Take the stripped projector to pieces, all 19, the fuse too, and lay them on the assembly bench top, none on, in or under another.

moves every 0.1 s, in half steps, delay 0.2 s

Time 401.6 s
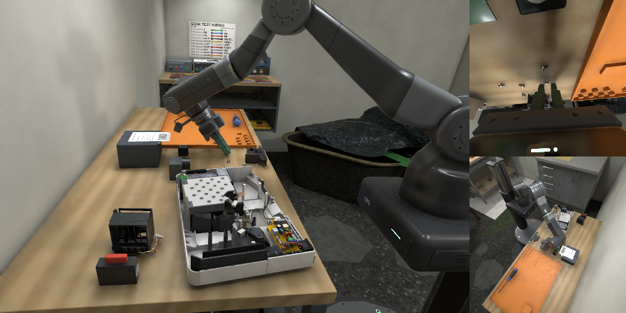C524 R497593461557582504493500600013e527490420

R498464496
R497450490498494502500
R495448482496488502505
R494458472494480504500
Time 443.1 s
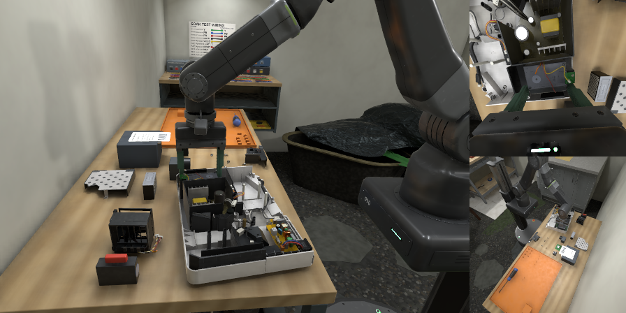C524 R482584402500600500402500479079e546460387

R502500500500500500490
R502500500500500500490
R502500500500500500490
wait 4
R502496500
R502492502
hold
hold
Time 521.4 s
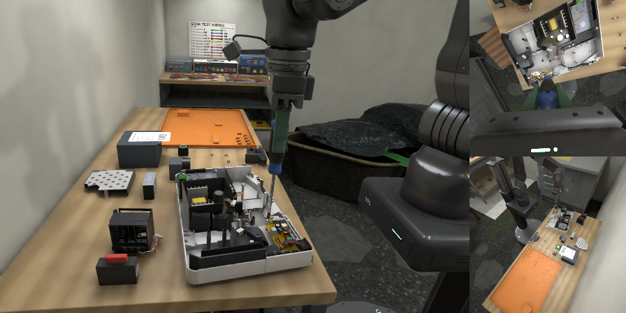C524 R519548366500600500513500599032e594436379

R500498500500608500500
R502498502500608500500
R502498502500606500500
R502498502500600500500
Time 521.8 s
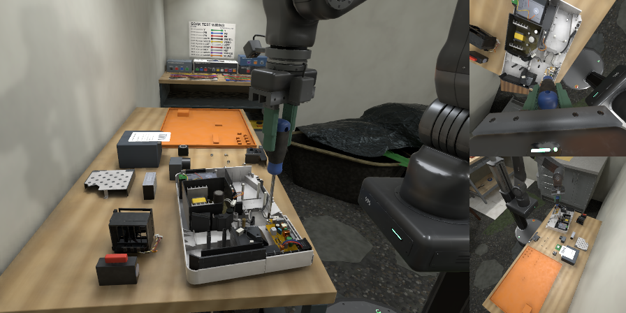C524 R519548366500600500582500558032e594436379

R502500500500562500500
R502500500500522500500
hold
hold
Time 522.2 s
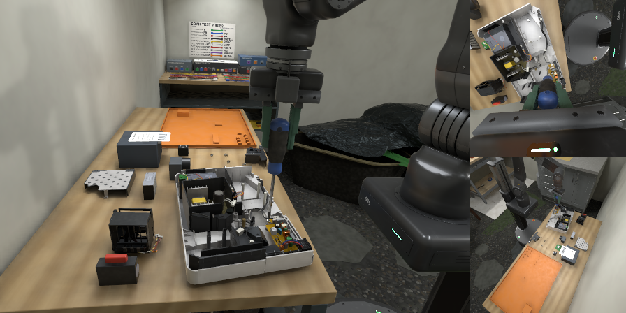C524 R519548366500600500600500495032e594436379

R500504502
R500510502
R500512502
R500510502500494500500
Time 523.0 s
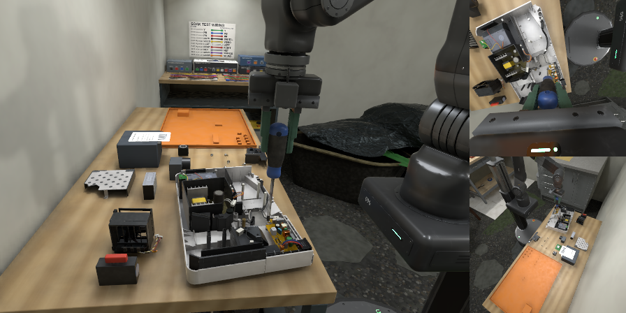C524 R519550367500600500600500505032e593436379

R502504500500410500500
R502504500500410500500
R500504502500410500500
R500504502500410500500
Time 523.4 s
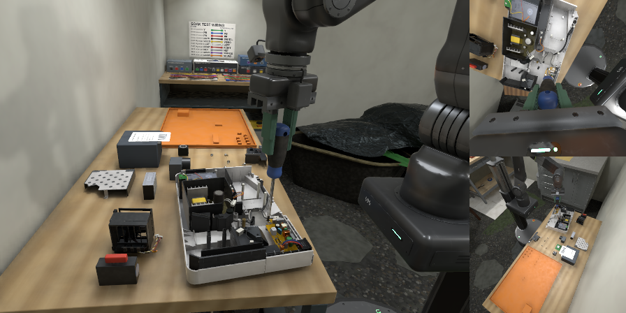C524 R519550366500600500576500565032e593436379

R500504502500410500500
R502504502500416500500
R502504502502446500500
R502504500502480500500
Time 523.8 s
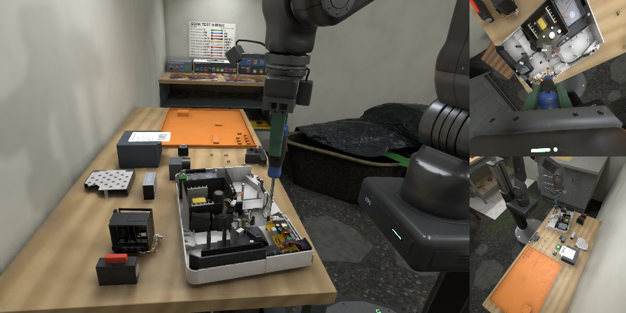C524 R519550366500600499518501598032e593436379

hold
hold
R502498502
R502494500
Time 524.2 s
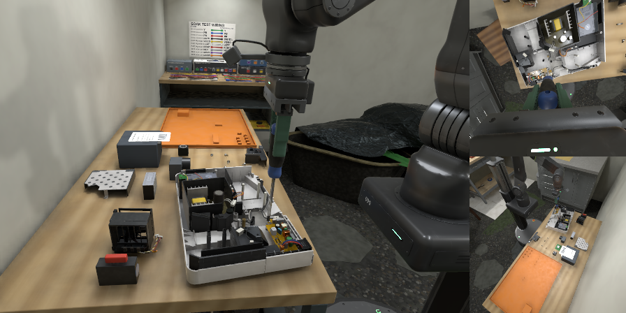C524 R519550366500600500495500600032e593436379

R502490500
R500488500
R500492500
hold
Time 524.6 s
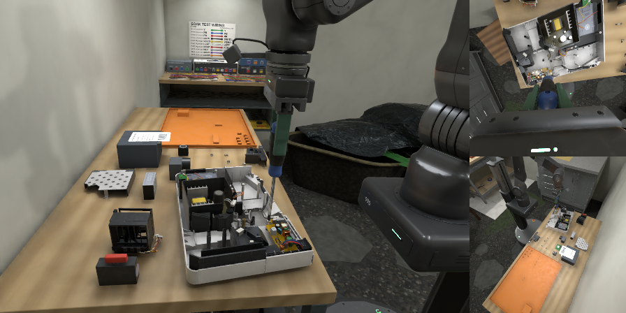C524 R519549366500600500495500600032e594436379

hold
R502490502
R502480502
R502478502
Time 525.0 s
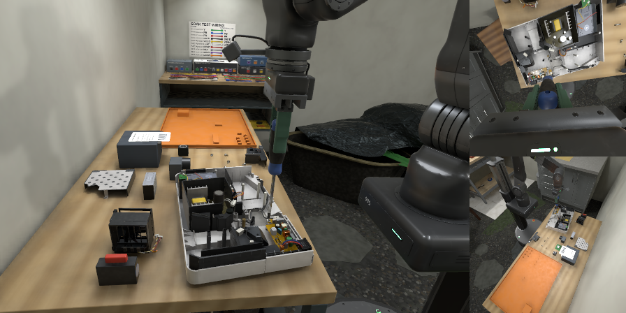C524 R519548366500600500495500600032e594436379

R502482498500504500500
R507490485500526500500
R512498469500548500500
R513500463500558500500
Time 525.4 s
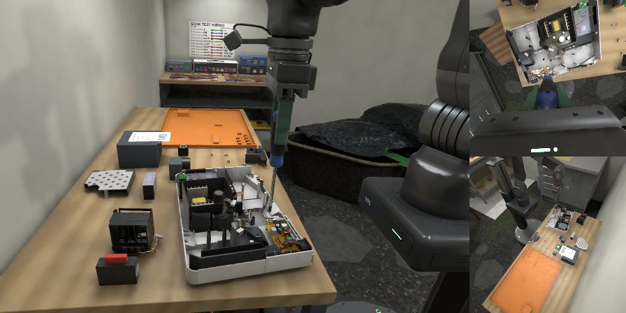C524 R520544366500600500499500600032e596435380

R513498463500560500500
R513496463498558500500
R513498461498558500500
R513500461500560500500
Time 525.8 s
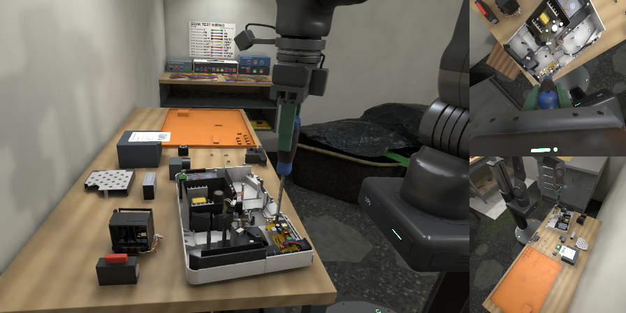C524 R522544358500600500541500591032e597435379

R515500461500560500500
R515498463498560500500
R515500467498560500500
R511508481500560500500
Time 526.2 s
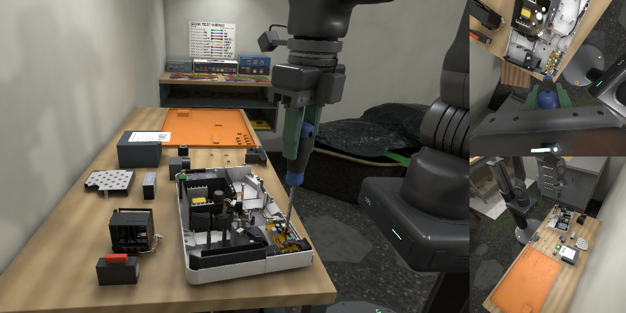C524 R525544349500600500577500564032e598435377

R504516496500560500500
R502520502498560500500
R502518502500556500500
R504510502500534500500
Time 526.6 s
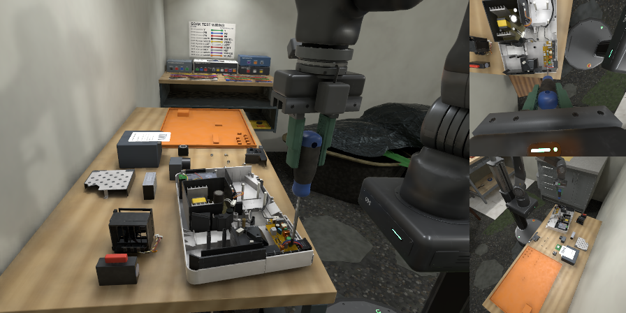C524 R527546345500600500597500523032e598435375

hold
hold
R500498502500500500500
hold
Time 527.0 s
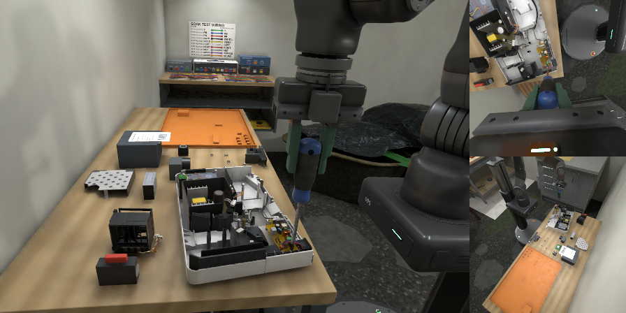C524 R527548345500600500600500503032e597436374

R498500502
R498502502
R498504502
R500506502
R502508502
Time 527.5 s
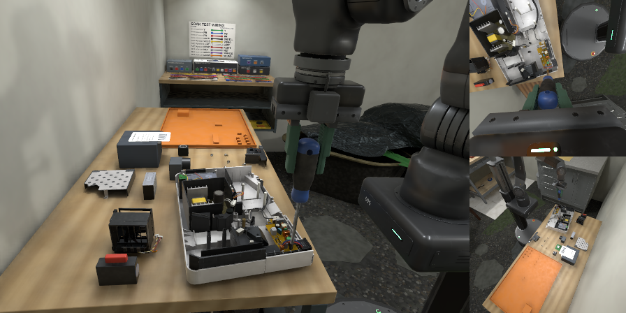C524 R527549346500600500600500502032e596436374

R502508502500492500500
R502504502500456500500
R502504500500416500500
R502504500502396500500
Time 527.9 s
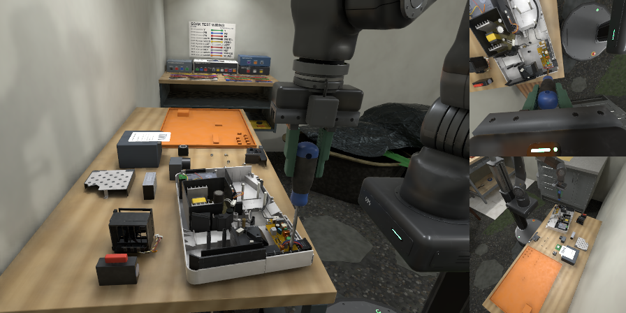C524 R527550346500600499600500505032e596436374

R500502500500392500500
R500502502500390500500
R502502502500398500500
R502502500500438500500
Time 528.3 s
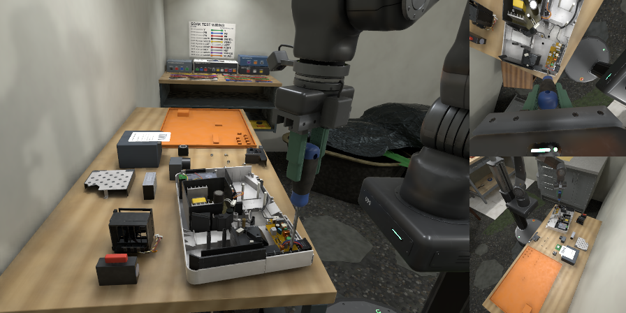C524 R527550345500600500573500569032e595436374

R502502500500478500500
hold
hold
hold
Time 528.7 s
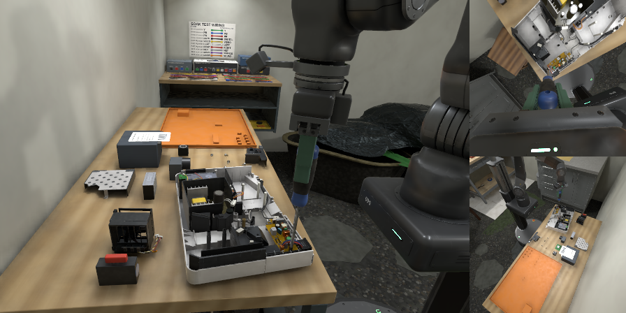C524 R527550345500600500532500595032e595436374

R500502502500458500500
R500502502500416500500
R500502502500402500500
R500502500502400500500
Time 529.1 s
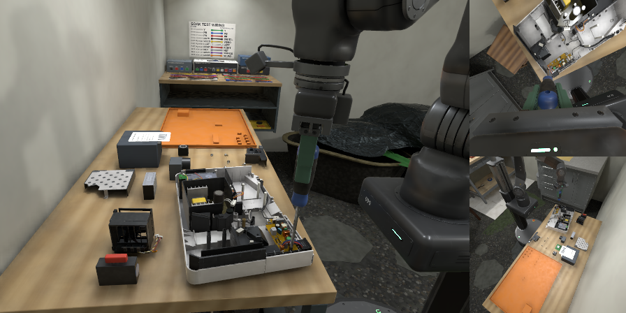C524 R527550345500600500519500598032e596436374

R500502500502400500500
R500502502500400500500
R500502504500398500500
R500502502500398502500
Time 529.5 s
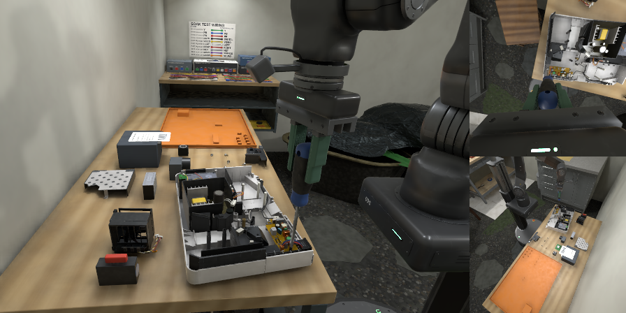C524 R527550345500600500447500585032e595436373

R500502502500400502500
R500502502500400502500
R500502502500400502500
R500504502500398502500
